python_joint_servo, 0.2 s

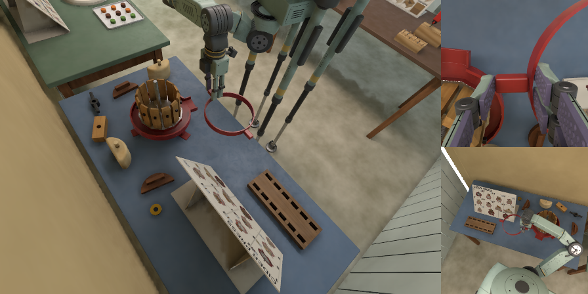R joints 36 105 -63 119 -62 101 -97, 548 183 251, -1 7 -100, -14 99 7, 39. Torso joints 620. Base. Camera 857 666 840, -33 -39 -86, -87 48 12
arm.servo_j([0.634, 1.835, -1.096, 2.083, -1.084, 1.761, -1.701])
arm.gripper.move(0.039)
torso.move(0.620)
base.move(0.000, 0.000, 0.000)

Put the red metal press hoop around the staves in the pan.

arm.servo_j([0.752, 1.871, -1.079, 1.991, -1.055, 1.800, -1.858])
arm.gripper.move(0.030)
